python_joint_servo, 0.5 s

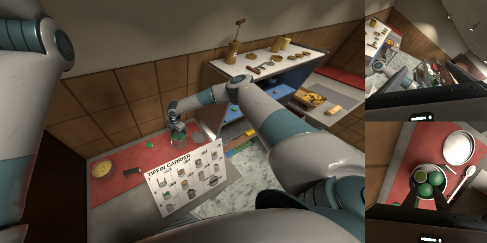R joints 82 20 -117 83 -95 59 -56, 626 -104 94, 0 0 -100, -84 -54 0, 46. L joints 103 -5 -7 96 101 -93 71, 342 -87 990, -23 -94 -24, -63 -5 77, 128. Torso joints 934. Head -15 48. Camera 134 -21 807, 64 -17 -75, -26 -97 0
right.servo_j([1.433, 0.345, -2.046, 1.456, -1.655, 1.036, -0.975])
right.gripper.move(0.046)
left.servo_j([1.806, -0.096, -0.114, 1.672, 1.770, -1.625, 1.231])
left.gripper.move(0.128)
torso.move(0.934)
head.move(-0.261, 0.836)

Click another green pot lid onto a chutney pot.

right.servo_j([1.423, 0.341, -2.048, 1.444, -1.658, 1.030, -0.979])
right.gripper.move(0.036)
left.servo_j([1.806, -0.096, -0.114, 1.670, 1.770, -1.625, 1.229])
